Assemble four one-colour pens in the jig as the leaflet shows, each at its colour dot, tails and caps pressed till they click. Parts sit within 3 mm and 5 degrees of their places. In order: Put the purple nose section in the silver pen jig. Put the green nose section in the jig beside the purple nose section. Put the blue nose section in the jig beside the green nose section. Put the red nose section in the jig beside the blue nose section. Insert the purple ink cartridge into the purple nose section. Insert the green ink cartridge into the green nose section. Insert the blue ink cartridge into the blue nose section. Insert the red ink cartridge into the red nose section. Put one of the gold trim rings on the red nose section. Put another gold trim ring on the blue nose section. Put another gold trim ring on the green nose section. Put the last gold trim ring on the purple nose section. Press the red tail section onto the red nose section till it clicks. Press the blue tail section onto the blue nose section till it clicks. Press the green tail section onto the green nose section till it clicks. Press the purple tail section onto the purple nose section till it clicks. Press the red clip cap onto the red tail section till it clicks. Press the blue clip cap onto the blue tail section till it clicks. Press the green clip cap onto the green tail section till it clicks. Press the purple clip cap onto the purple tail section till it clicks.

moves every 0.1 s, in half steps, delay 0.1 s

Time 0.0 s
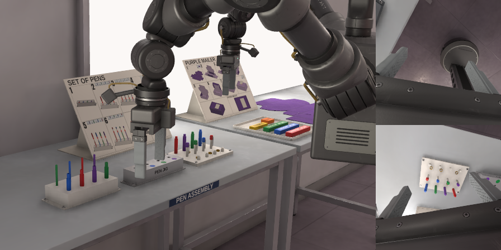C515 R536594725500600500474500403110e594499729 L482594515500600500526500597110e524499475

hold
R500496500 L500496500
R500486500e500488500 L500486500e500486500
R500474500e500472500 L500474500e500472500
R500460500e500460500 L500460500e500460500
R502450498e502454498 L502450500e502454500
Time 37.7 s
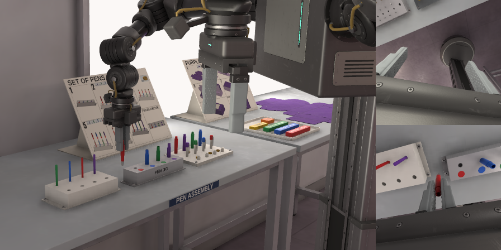C515 R455627652500600500564500577011e476527700 L513555456500600500471500596110e569460445

R531522537
R511524515
R502514502
Re498494500
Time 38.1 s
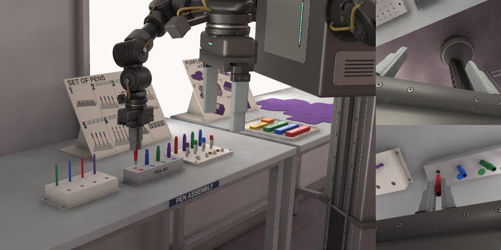C515 R462630661500600500564500577011e483528708 L513555457500600500471500596110e569460445

R500500498
hold
R502502500
R500508502
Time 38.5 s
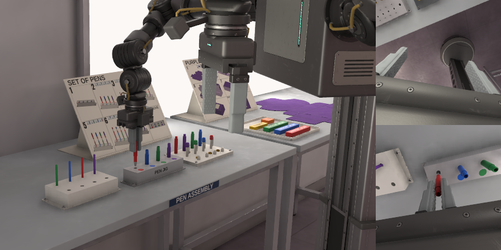C515 R462630661500600500564500577011e482527708 L513555456500600500471500596110e569459445

R498516500
R498524500
R500530500
R502530500
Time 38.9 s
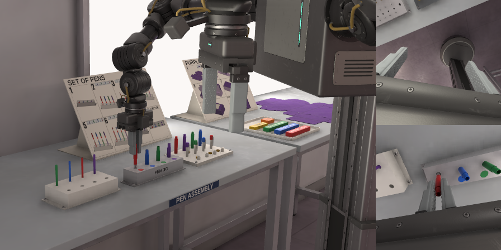C515 R462634661501600500564500577011e482530706 L513555456500600500471500596110e569459445

R502526500
R500520500
R500514500
R500510500
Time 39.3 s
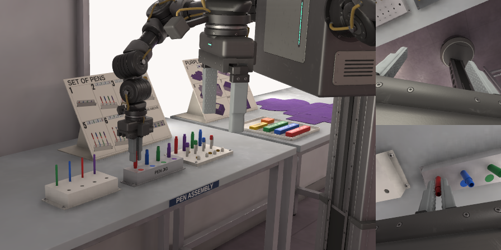C515 R462639661500600500564500577011e482532705 L513555457500600500471500596110e569459445

hold
R500502500
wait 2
R500500500500500500515
hold
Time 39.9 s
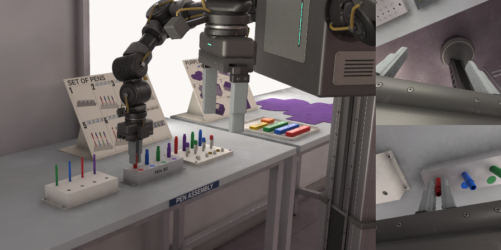C515 R462640661500600500564500577011e481532705 L513555457500600500471500596110e569459445

hold
hold
hold
hold
R500490500500500500494
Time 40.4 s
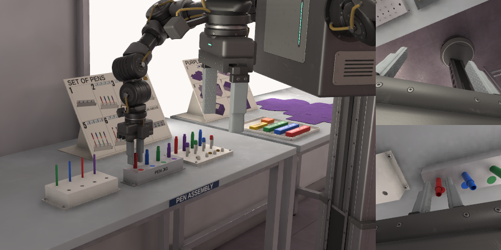C515 R462640661500600500564500577026e481532705 L513555457500600500471500596110e569459445

R500474500
R500450500
R502428500500498500504
R486424491500500500514
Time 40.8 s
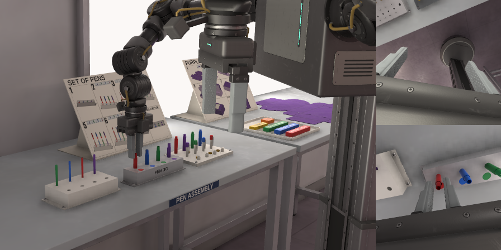C515 R462633661500600500564500577020e482530707 L513555457500600500471500596110e569459445

R456442476500500500500e476468478
R427466460
R410486450500500500487
R405496447
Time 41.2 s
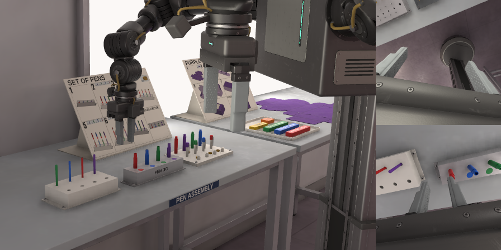C515 R450623655500600499564501577034e476524701 L513555457500600500471500596110e569459445

R407500449
R421510457
R449532471
R476546487
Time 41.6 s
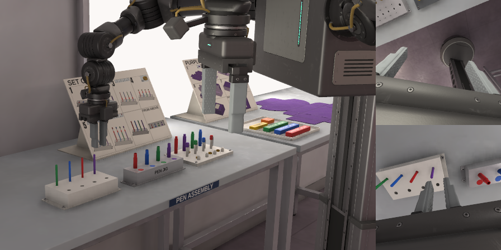C515 R435624646500600499564500577021e469525690 L513555456500600500471500596110e569459445

R491546496
R498532502
hold
hold
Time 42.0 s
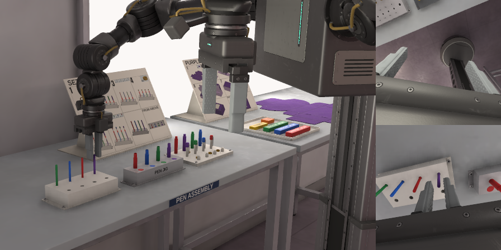C515 R433632645500600499564500577021e467530684 L513555457500600500471500596110e569459445

hold
hold
R500500500500500500480
hold
hold
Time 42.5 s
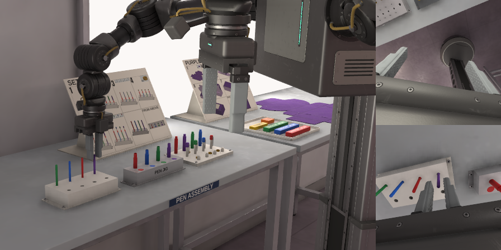C515 R433632645500600499564501577021e467530684 L513555456500600500471500596110e569459445

hold
hold
hold
R500498500
R500482500e499482504
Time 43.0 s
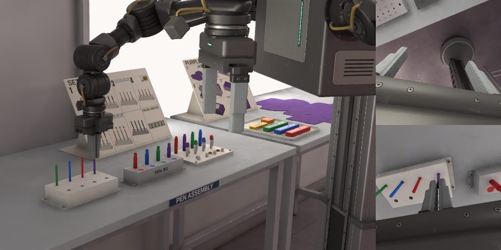C515 R433632645500600499564501577005e467530684 L513555456500600500471500596110e569459445

R500462500
R502446500
R504438501
R509426508
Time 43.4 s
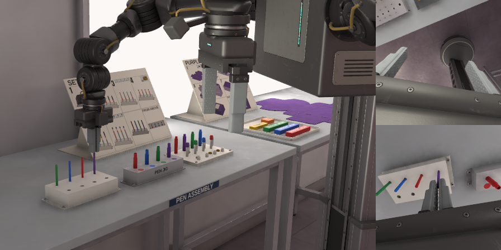C515 R433626645500600499564501577005e467526686 L513555457500600500471500596110e569459445

R521420517
R547442539
R571470560
R584486573
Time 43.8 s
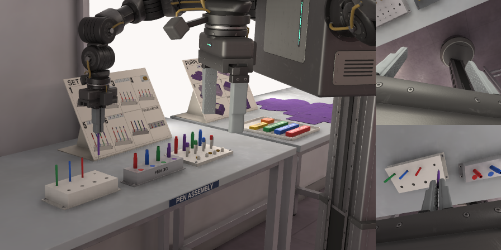C515 R437612649499600499564501577005e471518694 L513555456500600500471500596110e569459445

R588490576e564490581
R586490574
R587490572502500500500
R585490571
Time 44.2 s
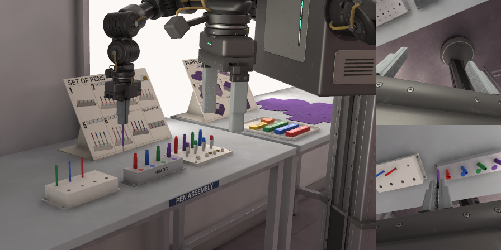C515 R457609666499600499564501577005e488516715 L513555457500600500471500596110e569459444

R587490572
R586490574
R585490571
R581490569
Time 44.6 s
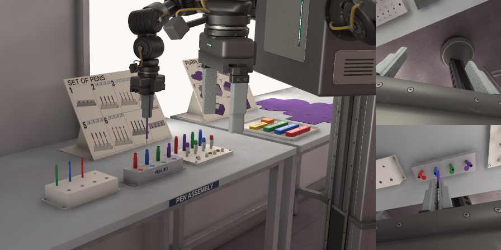C515 R474607680499600500564501577005e508516728 L513555456500600500471500596110e569459444

R574494563
R550508543
R526520522
R507518506
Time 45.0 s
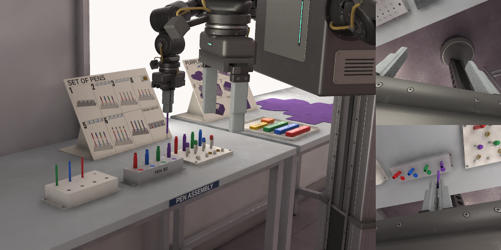C515 R487607691499600500564501577005e522516734 L513555457500600500471500596110e569459444

R500508500
hold
hold
hold
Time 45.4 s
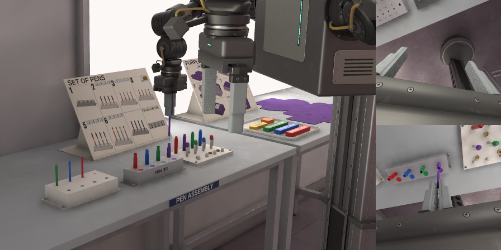C515 R487609691499600500564500577005e522516734 L512555456500600500471500596110e569459445

hold
R500510500
R498520502
R500526502
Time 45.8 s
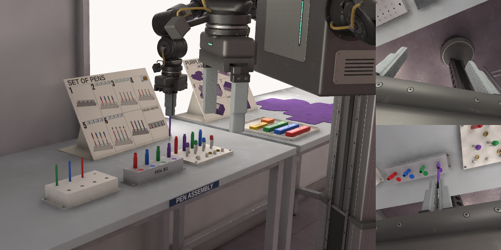C515 R487610691499600500564500577005e522517734 L513555457500600500471500596110e569459445

R500524500502500502500
R500520498
R500514498
R500512500
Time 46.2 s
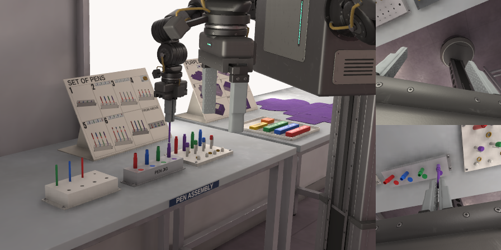C515 R487615691498600501564500577005e520517733 L513555457500600500471500596110e569459445

R500518500
R500532500
R500546500
R500554500
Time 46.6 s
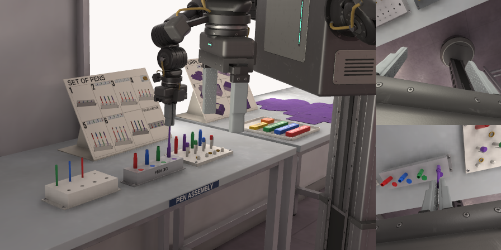C515 R487620691498600501564500577005e517518732 L513555456500600500471500596110e569459445

R500552500
R500540500
R502526500
R502516500
